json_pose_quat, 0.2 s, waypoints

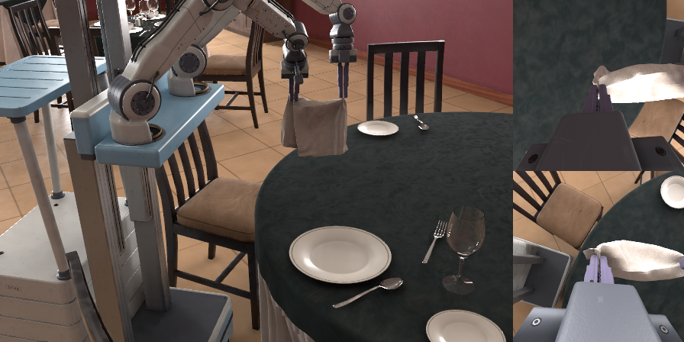R 586 284 265, -11 45 -89, 97 24 0, 3. L 735 334 265, 7 -28 -96, -97 -24 0, 3. Camera 914 -1396 839, -24 87 -44, 97 25 -4
{"right": {"position": [0.586, 0.284, 0.265], "rotation": [0.187, -0.600, -0.764, -0.146], "gripper": 0.003}, "left": {"position": [0.735, 0.334, 0.265], "rotation": [0.090, 0.779, -0.610, 0.112], "gripper": 0.003}}

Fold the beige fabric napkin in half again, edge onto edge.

{"right": {"position": [0.585, 0.278, 0.256], "rotation": [0.140, -0.608, -0.774, -0.109], "gripper": 0.000}, "left": {"position": [0.737, 0.325, 0.256], "rotation": [0.061, 0.783, -0.614, 0.079], "gripper": 0.005}}
